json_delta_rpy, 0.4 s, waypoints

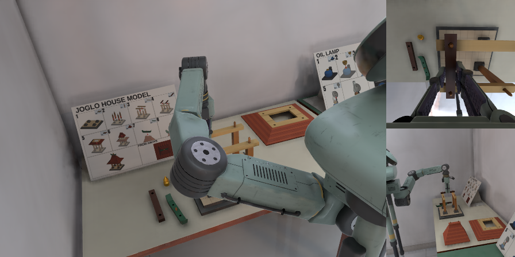R 669 147 213, 0 0 -100, -13 -99 0, 21. Base. Camera -74 477 768, 79 -32 -53, -43 -90 -10

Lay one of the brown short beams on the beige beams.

{"arm": {"position": {"x": 1.0, "y": 0.0, "z": -2.0}, "rotation": {"roll": 0.0, "pitch": 0.0, "yaw": 0.1}, "grip": 0.33}, "base": {"forward": -0.1, "left": -0.1, "turn_left": 0.0}}
